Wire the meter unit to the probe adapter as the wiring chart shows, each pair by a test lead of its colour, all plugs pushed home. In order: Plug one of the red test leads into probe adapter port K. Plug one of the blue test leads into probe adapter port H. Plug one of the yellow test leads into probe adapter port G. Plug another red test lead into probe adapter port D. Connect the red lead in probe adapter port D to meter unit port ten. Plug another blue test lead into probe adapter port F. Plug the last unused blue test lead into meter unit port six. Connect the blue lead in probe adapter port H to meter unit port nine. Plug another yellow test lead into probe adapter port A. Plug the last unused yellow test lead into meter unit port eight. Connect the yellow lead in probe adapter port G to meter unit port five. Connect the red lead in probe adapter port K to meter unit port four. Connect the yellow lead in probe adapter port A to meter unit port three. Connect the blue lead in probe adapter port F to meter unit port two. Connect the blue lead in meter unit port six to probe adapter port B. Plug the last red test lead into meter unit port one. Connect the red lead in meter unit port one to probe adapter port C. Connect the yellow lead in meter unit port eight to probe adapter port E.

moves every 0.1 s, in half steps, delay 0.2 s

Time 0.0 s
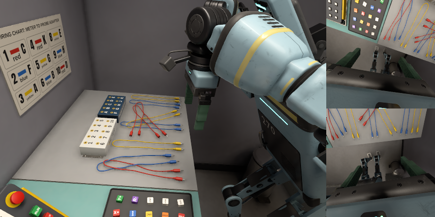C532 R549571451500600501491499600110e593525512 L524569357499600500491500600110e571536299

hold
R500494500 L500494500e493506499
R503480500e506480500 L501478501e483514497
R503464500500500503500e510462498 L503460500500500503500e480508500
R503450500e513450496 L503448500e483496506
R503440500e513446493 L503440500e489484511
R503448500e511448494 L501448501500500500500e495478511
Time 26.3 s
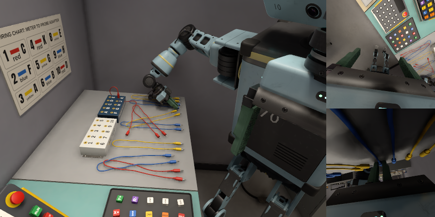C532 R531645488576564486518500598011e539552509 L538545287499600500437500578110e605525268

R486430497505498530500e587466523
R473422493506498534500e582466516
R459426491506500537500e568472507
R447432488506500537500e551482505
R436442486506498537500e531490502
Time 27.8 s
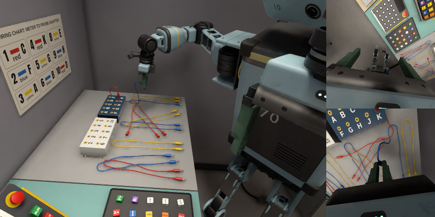C532 R478611477488599502514500599011e552547513 L538545287499600500437500578110e605524268

R408504480505500541500e464512491
R412512482505498541500e469512492
R419520486506498539500e470512491
R433528488505500535500
R450534491503498531500
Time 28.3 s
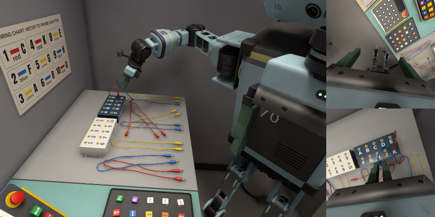C532 R454612472453588507514500599011e543550510 L538545287499600500437500578110e605525268

R470536493503498523500
R487534499502500516500
R497522500502500510500
hold
hold
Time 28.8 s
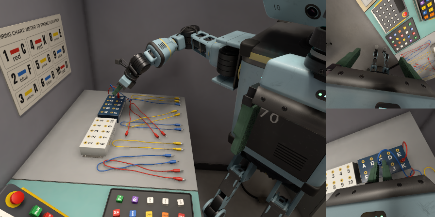C532 R447620470437577508513500599011e540552509 L538545287499600500437500578110e604525268

hold
R501520501500500497500
R503538503
R503540503
R501530501
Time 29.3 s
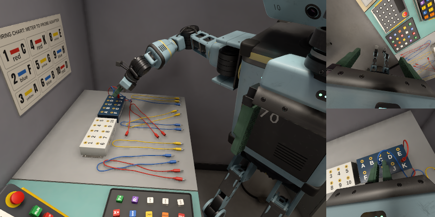C532 R447624470438578508513500599011e538552509 L538545287499600500437500578110e604525268

R501516499
hold
R500500500
hold
hold
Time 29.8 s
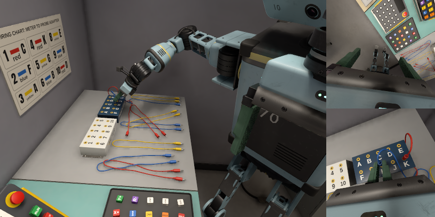C532 R447628470438578508513500599011e537553508 L538545287499600500437500578110e604525268

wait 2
R500502500
R500504500
R500508500
R500512500
R500516500
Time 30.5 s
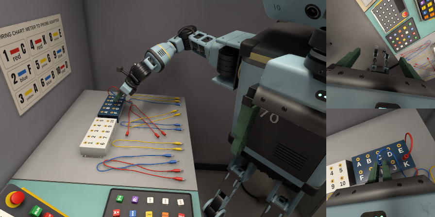C532 R447629470438578508513500599011e537553508 L538545287499600500437500578110e604525268

R500522500
R501534501
R503536500
R504534501
R501528501
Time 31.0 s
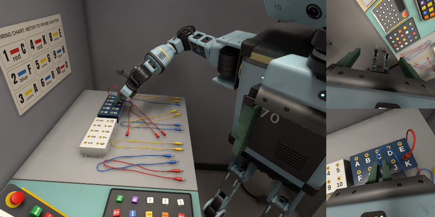C532 R448633470436576508513500599011e535554508 L539545287499600500437499578110e604525268

hold
hold
R501512501e500506500
R500506500498500493510
R500504500500500494506
hold
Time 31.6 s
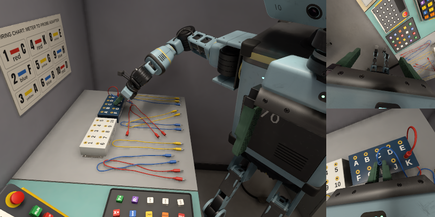C532 R448634470437577508513500599012e536554508 L538545287499600500437499578110e604525268

hold
R503494500500500497505
R508472500498500493500
R520448500498500487500
R534426505497500477500
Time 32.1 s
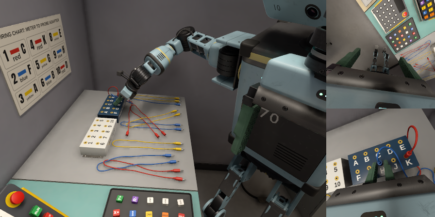C532 R448633470439579508513500599022e536554508 L538545287499600500437500578110e604525268

R547414512497500469500e541480515
R557420516495498465500e538486512
R560434522495498462500e530488509
R563452530495498459500e524488507
R564466534494498461500e518490504
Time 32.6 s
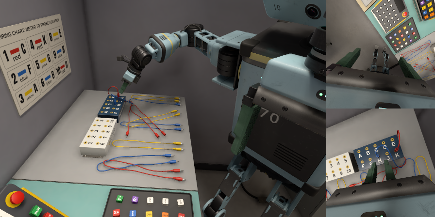C532 R459613473460591505512500599022e546549511 L538545287499600500437500578110e605525268

R567482540495500462500e518490504
R569490544497500460500e518488504
R571500547497498460500e517488503
R573508548497500460500e517490503
R574514550497500460500e516490501
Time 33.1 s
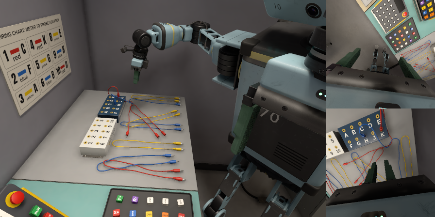C532 R477607483494600501511500599022e552546512 L538545287499600500437500578110e605525268

R576520554497500460500e516490501
R577526555497498460500e513490501
R580528555495498462500e510492501
R580536555498500462500e506494500
R577542552498500462500
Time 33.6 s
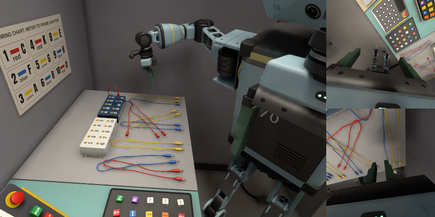C532 R497612497529596497509500600022e556543513 L538545287499600500437500578110e605524268

R573548551498498462500
R567554548498498462500
R559564543498498462500
R549572533497500463500e443532490
R531568522497500469500e438540487
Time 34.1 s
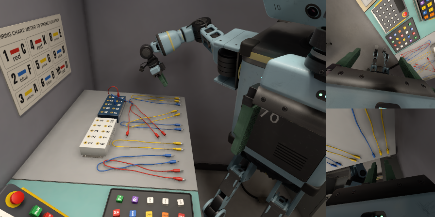C532 R519626511564577495508500600022e550544512 L538545287499600500437500578110e605525268

R514558511498498476500
R506534503
R501512499500500497500
hold
hold
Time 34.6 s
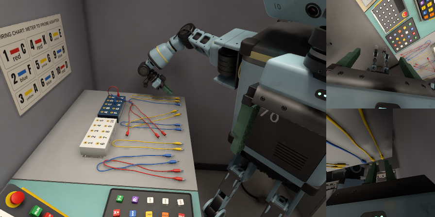C532 R523638515577564494508500600022e538551509 L538545287499600500437500578110e605525268

R525506502500498500500
R550516503
R551526505501498501500
R534530502501498501500
R517526500
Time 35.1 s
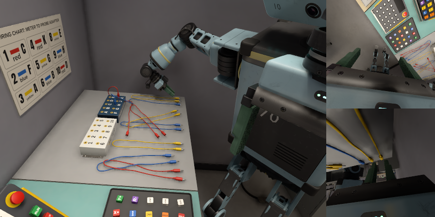C532 R530641515577564494507500600022e542550510 L538545287499600500437500578110e605524268

R504520499
R500510500
R499504501
hold
hold
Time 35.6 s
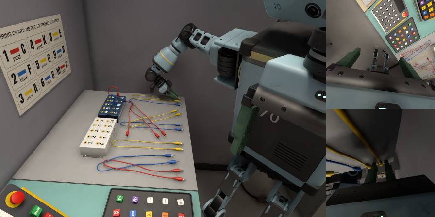C532 R533646515577564495506500600022e540551510 L538545287499600500437500578110e605524268

R499502501500500500478
hold
hold
hold
hold
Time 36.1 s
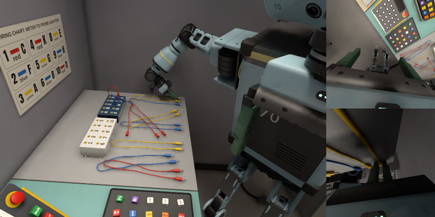C532 R533646515577564495507500600011e540551509 L538545287499600500437500578110e605525268

hold
R500478500502500510500
R494450497503502520500e571466519
R487426490503502528500
R477418483502502532500
R461420474502504535500
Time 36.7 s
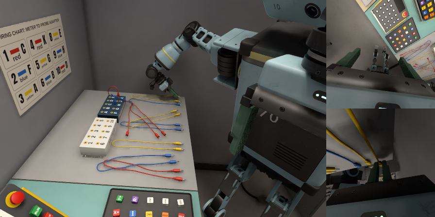C532 R532637514568573495507499600011e552545512 L538545287499600500437500578110e604525268

R449428467503504537500
R437438461503504537500e544484501
R431446456502504535500e530496501
R421454449502504535500e513502501
R414460445503504537500e497504500
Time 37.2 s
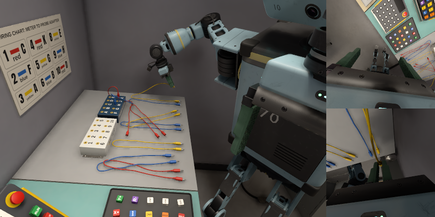C532 R519620506542591496510499599011e567537513 L538545287499600500437500578110e605525268

R409466442503504537500e484508502
R406474439505504535500e472512500
R406480439503502534500e460514501
R406482439503502534500e455514498
R403484439505504535500e450514497
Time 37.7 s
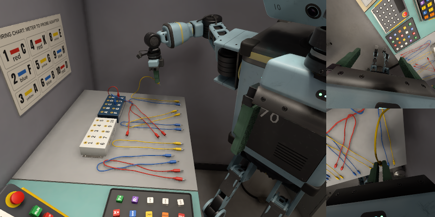C532 R495610491511599499514499599011e561540513 L538545287499600500437500578110e604525268

R403490439506504534500e443516492
R403494439505502535500e443516490
R404498438505502535500e439518485
R406502439506504537500e436518483
R409508442506504537500e437518481
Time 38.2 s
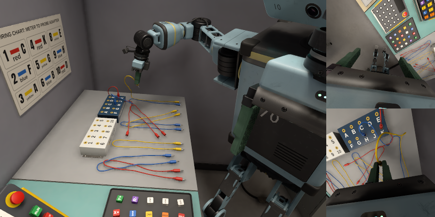C532 R469607475479598504517500599011e546544510 L538545287499600500437500578110e604525268

R421516452506504537500
R436526463509504537500
R459540477509502534500
R479552488506502528500
R493550496503502520500
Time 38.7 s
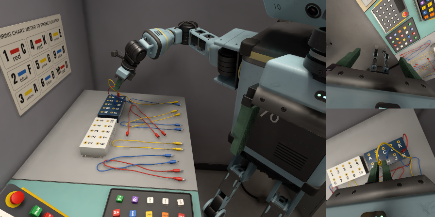C532 R448611461449585511521499598011e532548506 L538545287499600500437500578110e605525268

R500540500503500511500
R501522501
hold
hold
hold
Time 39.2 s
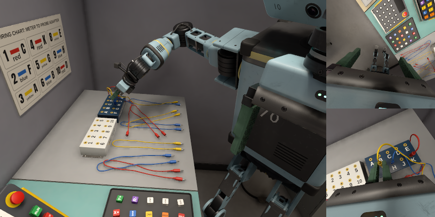C532 R447621460439578513521500598011e530548505 L538545287499600500437500578110e605525268

hold
R501520501
R501538501
R501540501
R500530500499500501500
R500516500
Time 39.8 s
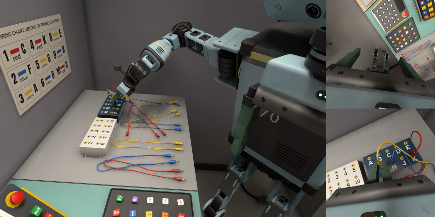C532 R447627461439578514521499598011e528549504 L538545287499600500437500578110e605525268

hold
hold
hold
hold
R500502500501500501500
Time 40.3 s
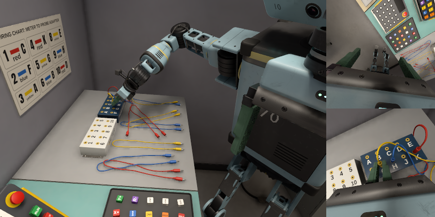C532 R447629461439578513521500598011e527550503 L538545287499600500437500578110e605525268

R500506500
R500512500
R500516500
R501522499
R503530500
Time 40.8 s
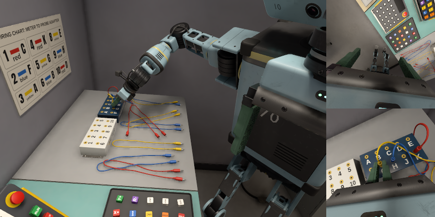C532 R447631461438577514521500598011e527550503 L538545287499600500437500578110e605525268

R503534500
R503530500
R503522500
hold
hold
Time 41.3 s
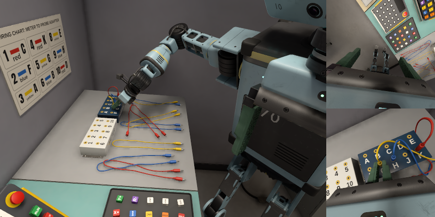C532 R447633461436576514521500598011e525551502 L538545287499600500437499578110e605525268

R503512500
R500506500498500493510
R500504500498500493506
hold
hold
R503494500500500500505
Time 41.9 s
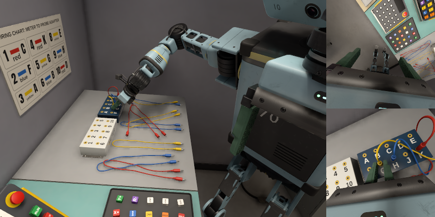C532 R447634461439578514521500598017e525551502 L538545287499600500437500578110e605525268

R508474497500502494500e516502510
R515450495497506486500e521494512
R527428492494512477500e521488512
R537418488491514472500
R541428484491514469500
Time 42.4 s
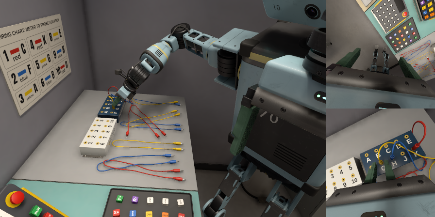C532 R452622459449585514527500596022e529549504 L538544287499600500437500578110e605524268

R539442482490516468500
R536454480488516466500
R538466478487516468500
R538478478487516468500
R538484478487516468500
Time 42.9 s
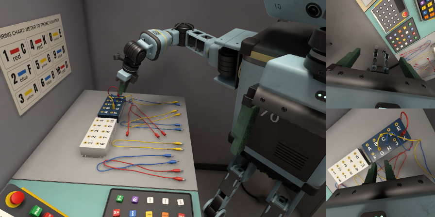C532 R461609455474596511539500592022e529549504 L538545287499600500437500578110e605524268

R538492478485516469500
R538498475484516471500
R538504475484516471500
R539508477483514472500
R539514477483516472500
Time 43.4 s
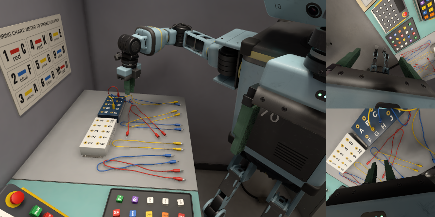C532 R471607449503600499552500585022e526550503 L538545287499600500437500578110e605524268

R541516475480516472500
R541520472478516473500e507506504
R542524474478516473500e507508504
R542528474478514473500
R542530474478514476500
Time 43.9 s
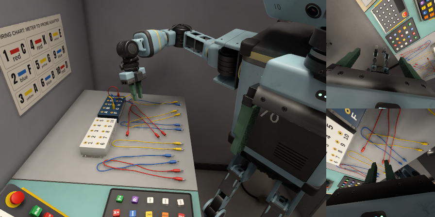C532 R482612442526594478564500577022e527551503 L538545287500600500437500578110e604525268

R542538474478516476500
R539540474476516476500
R536544477476516476500
R534550480474516478500
R528558483473516479500
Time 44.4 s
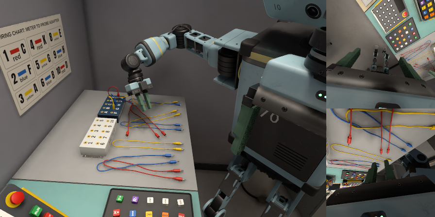C532 R493622435541579455574500567022e528551504 L538545287499600500437500578110e605525268

R522562485474514481500
R515558490477512483500
R507550496483510486500
R501530499490506493500
R501510499
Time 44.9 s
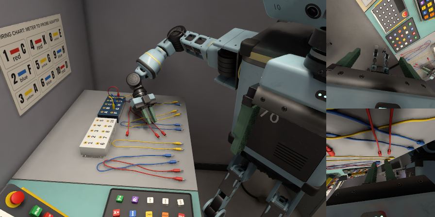C532 R498637432546560434582499557022e523554501 L538545287499600500437500578110e605525268

hold
hold
R515506479501504501500
R528516460501506501500
R528526460500504500500
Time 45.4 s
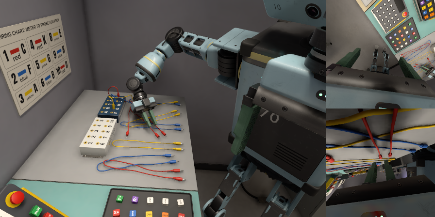C532 R500639430545559433583500556022e522555500 L538545287499600500437500578110e605525268

R519530471
R510526484500502500500
R504520496
hold
hold
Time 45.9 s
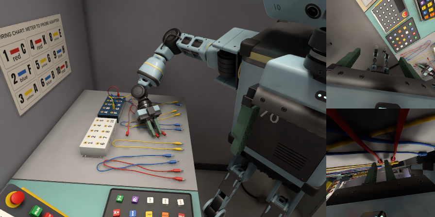C532 R504645423543559432584500554022e519557498 L538545287499600500437500578110e605525268

hold
hold
R500502500500500500478
hold
hold
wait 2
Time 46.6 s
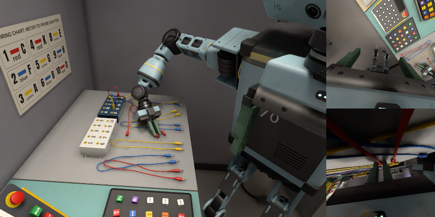C532 R504645423543558431584500554011e519557498 L538545287499600500437500578110e605525268

hold
R499480501507496504500
R497456503516490510500
R490436507521486515500e537484525
R483428514524484518500
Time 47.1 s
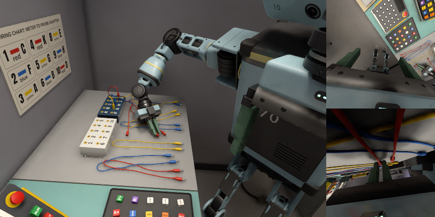C532 R504641424543563436583500556011e521555500 L538545287499600500437500578110e605525268

R473430522526484519500
R466434526526484519500
R461444532526484519500
R454448536526482522500
R446452542524482524500
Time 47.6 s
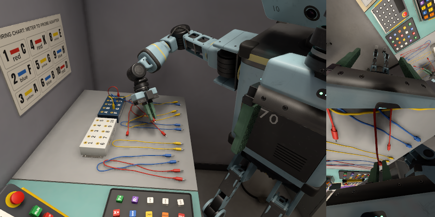C532 R496623430538583459574500568011e527551503 L538545287499600500437500578110e604525268

R440458545522484524500
R436464549522484524500
R432470553520482525500
R429474556520482525500e490506496
R425478558522484527500e490510496
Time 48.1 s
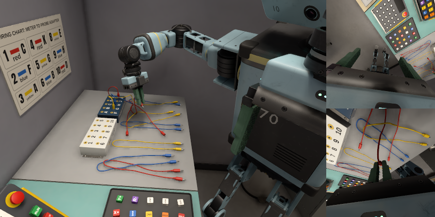C532 R480612442522596483562500578011e526550502 L538545287499600500437500578110e604525268

R423480559520484528500e493502496
R423488562519482527500
R422488561516484529500
R422492561516484529500
R422496564516484529500
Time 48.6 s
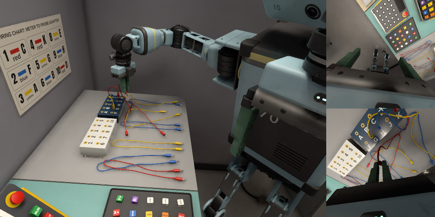C532 R459607458498600501549500587011e524551502 L538545287499600500437500578110e605525268

R422500561515482531500
R425508558513482532500
R429516556513484532500
R439530549512484534500
R451542539510484532500e516502510
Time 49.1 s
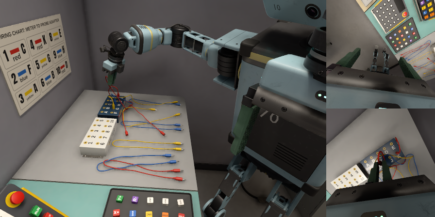C532 R439608474470595512535500594011e525550502 L538545287499600500437500578110e604525268

R469558523509484528500e516506510
R486566512506488525500
R500566503505490518500
R510556498502492513500
R518540498502496507500
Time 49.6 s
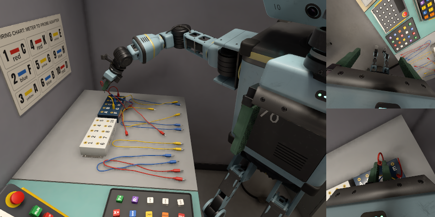C532 R432622480447584514524499597011e527551503 L538545287499600500437500578110e605525268

R524522498501498504500
R518510498
hold
hold
hold
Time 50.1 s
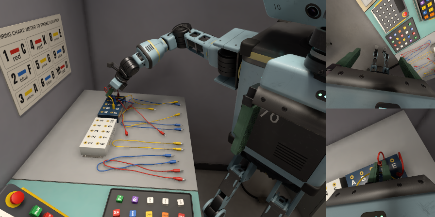C532 R436628480443581513521499598011e529550504 L538545287499600500437500578110e605525268

R500504500
R500508500
R499510499
R499512499
R500518500
